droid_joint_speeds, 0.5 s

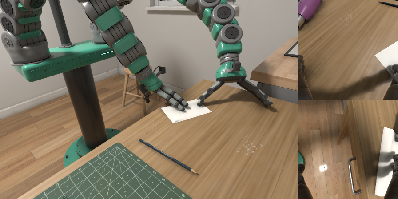R joints -21 16 9 25 36 3 -26, 681 28 729, 32 33 -89, 95 -9 30, 126, tips 0 -102 126, 12 102 129, -12 104 128. L joints -9 24 11 12 39 16 -3, 893 118 766, 41 -49 -77, -82 -57 -7, 126, tips 0 102 125, 12 -102 129, -12 -102 129. Camera 1058 -408 1099, -63 59 -51, 71 70 -6

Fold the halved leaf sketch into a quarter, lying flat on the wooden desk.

[-0.07, -0.03, 0.08, 0.06, -0.04, -0.06, -0.05, 0.00, 0.000, 0.000, 0.000, 0.000, 0.000, 0.000, 0.000, -0.004, 0.002, -0.01, 0.05, -0.05, -0.08, -0.01, 0.08, 0.03, 0.00, 0.000, 0.000, 0.000, 0.000, 0.000, 0.000, 0.000, 0.000, 0.000]
